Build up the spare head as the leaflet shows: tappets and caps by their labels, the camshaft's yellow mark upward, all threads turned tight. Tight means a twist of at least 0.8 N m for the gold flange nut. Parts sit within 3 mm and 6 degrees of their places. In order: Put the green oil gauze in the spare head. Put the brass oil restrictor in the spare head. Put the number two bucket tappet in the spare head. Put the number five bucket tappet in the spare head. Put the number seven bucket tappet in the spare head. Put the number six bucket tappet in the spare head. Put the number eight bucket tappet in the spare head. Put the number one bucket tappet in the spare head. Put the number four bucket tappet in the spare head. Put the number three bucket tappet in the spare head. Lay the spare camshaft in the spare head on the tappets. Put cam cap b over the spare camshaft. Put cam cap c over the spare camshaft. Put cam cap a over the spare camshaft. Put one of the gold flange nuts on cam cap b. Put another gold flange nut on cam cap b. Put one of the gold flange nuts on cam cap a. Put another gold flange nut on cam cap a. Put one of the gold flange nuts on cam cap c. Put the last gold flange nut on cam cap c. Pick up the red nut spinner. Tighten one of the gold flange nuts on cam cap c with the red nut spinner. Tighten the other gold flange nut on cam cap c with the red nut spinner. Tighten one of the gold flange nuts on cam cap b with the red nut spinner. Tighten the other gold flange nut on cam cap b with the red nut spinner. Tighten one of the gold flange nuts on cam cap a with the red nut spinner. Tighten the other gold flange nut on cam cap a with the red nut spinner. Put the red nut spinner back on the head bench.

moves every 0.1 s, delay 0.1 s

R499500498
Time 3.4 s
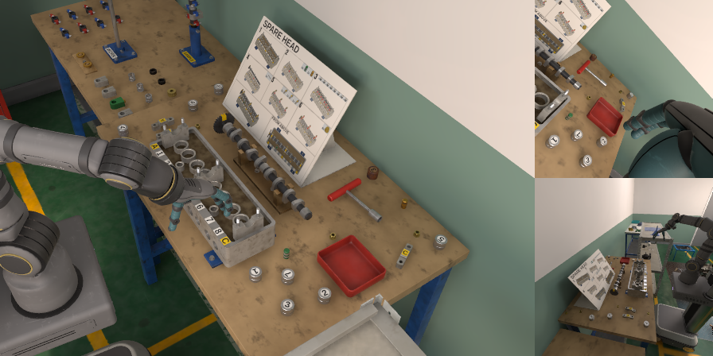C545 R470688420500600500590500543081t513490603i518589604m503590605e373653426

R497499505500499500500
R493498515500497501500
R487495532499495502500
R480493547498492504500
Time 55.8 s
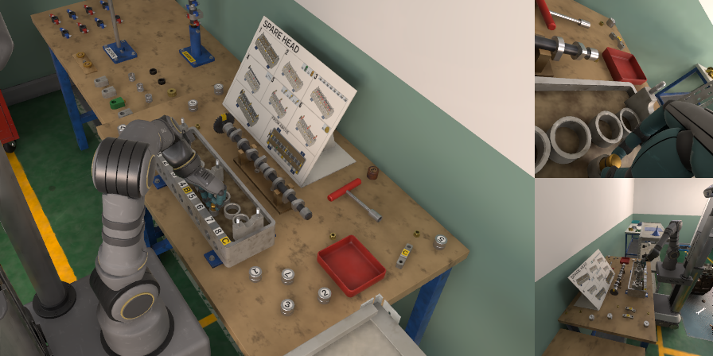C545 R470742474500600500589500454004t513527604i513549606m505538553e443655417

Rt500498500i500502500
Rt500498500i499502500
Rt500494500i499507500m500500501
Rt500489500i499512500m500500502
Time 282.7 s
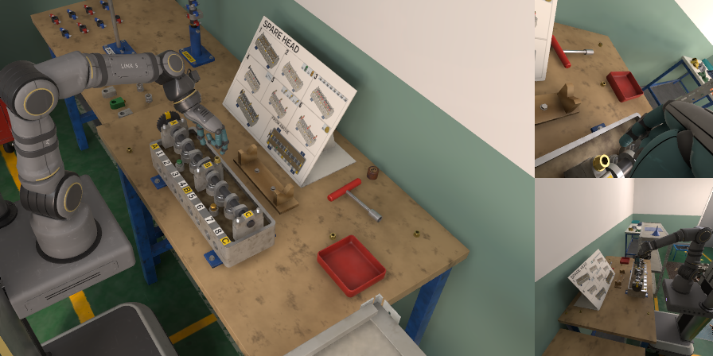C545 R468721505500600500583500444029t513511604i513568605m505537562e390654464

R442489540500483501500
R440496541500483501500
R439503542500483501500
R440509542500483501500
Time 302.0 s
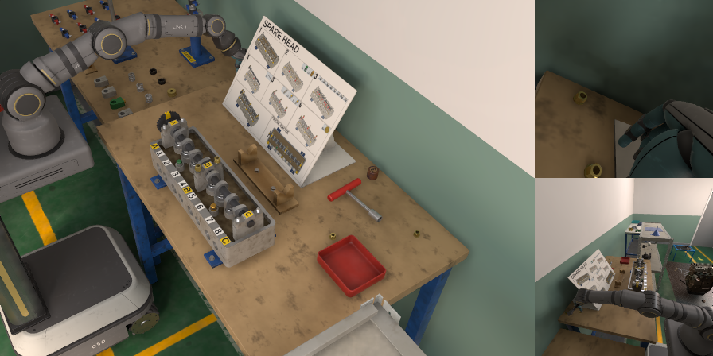C545 R489760626500600500600500501026t513512605i513566606m505536563e395701584

R500523500t500503499i500497499
R500516500500499500500t500507498i500493498m500500498
Rt500503500i500498500m499500500
Rt500502500i500497500m499500500
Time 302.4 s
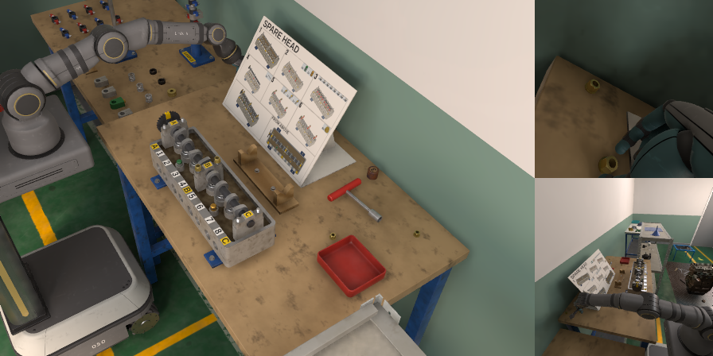C545 R489767626500600499600500502012t513521604i513556605m505536562e396705584

Rt500504499i500495499m500500499
Rt500501500i499500500m500500501
Rt500501500i500499500m501500500
Rt500499501i500501501m500500501
Rt499503501i500497501
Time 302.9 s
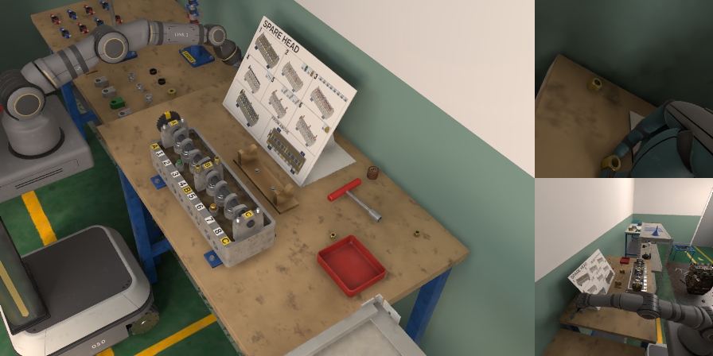C545 R489768626500600500600500503009t513524604i513554605m505536562e396705584

Rt500504500
Rt500505500i500495500
Rt500505500i501493500
Rt500504500i501493500
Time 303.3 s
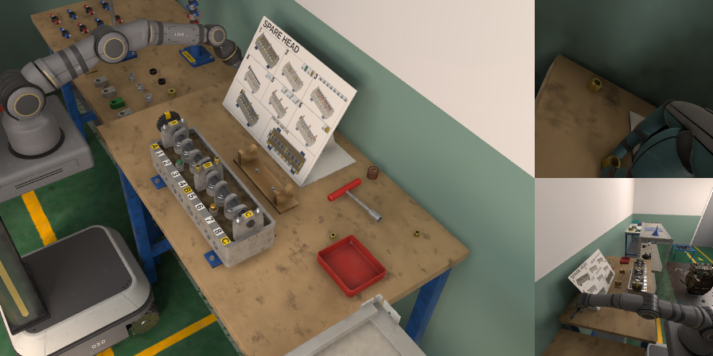C545 R489768626500600500600500503004t513527604i513551606m505536562e396705584

Rt500503499i501495498
Rt500507497i501492496m500500498
Rt501507497m500500497
Rt501511497i501491497
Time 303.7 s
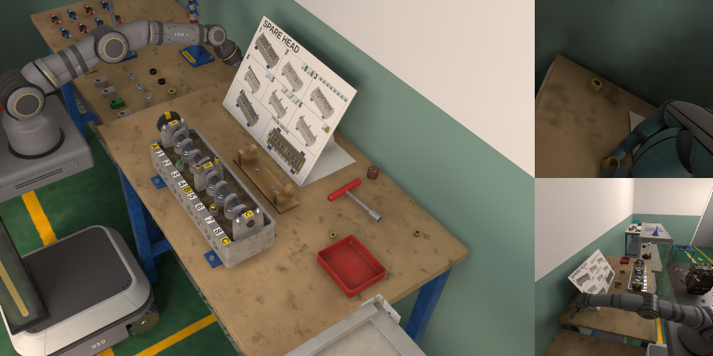C545 R489768626500600500600500503003t512527604i513548605m505536561e396705584

Rt501510498m500500497
Rm500500497
hold
hold
